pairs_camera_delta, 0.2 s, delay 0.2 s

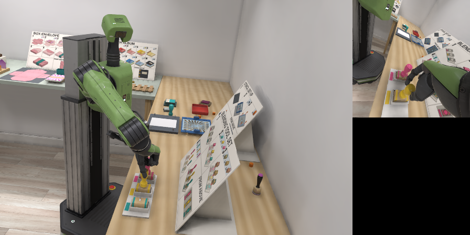R -111 183 1029, -12 91 40, 45 -30 84, 4, tips 1 33 124, 29 59 125, 7 45 70, -11 42 62. Base. Camera 675, 10 -92 -39

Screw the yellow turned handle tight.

position x=+0 y=+1 z=+0 grip=-4 thumb thumb_x=+15 thumb_y=+7 thumb_z=-3 index index_x=-10 index_y=-6 index_z=-4 middle middle_x=+0 middle_y=+0 middle_z=+0 ring ring_x=+0 ring_y=+0 ring_z=+0 | base forward=+0 left=+0 turn_left=+0.0
